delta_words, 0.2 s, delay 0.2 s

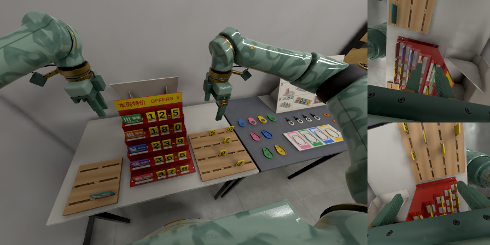R 115 317 374, 0 100 0, 22 0 -97, 110. L -282 282 320, 0 100 1, -22 -1 97, 27. Base. Camera 592, 0 74 68, 100 0 0

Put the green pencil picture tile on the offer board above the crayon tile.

R right 0 tipaway 0 L left 66 down 27 near 47 tipnear 1 open 80 B500500500
